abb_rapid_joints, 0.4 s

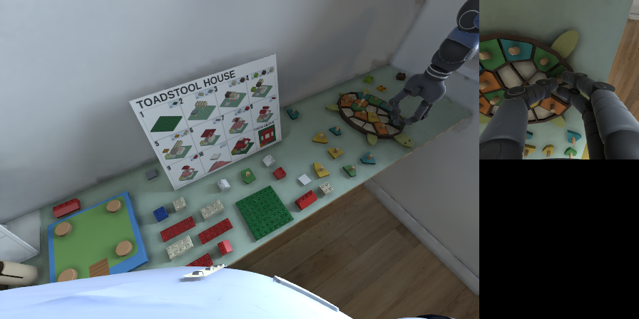R joints 112 46 -127 89 -70 15 -93, 830 -443 48, 0 0 -100, -73 -68 0, 0, tips 0 -13 177, 15 13 178, -15 5 176. Torso joints 605. Base. Camera 127 9 610, 56 13 -82, 22 -97 -1
MoveAbsJ [112.0,46.2,-127.2,88.9,-69.6,15.1,-92.7], vmax, fine, tool0;
g_MoveTo 0.0;
Set_thumb [0.0,-12.8,176.5];
Set_index [15.2,12.8,177.8];
Set_middle [-15.2,5.5,176.2];
Set_torso [604.8];
Set_base [0.0,0.0,0.0];

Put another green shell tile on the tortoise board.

MoveAbsJ [111.7,46.2,-127.2,88.8,-69.4,15.0,-92.7], vmax, fine, tool0;
Set_thumb [0.0,-7.8,174.5];
Set_index [15.2,2.8,173.5];
Set_middle [-15.2,5.4,176.2];
Set_base [-0.1,0.1,0.0];
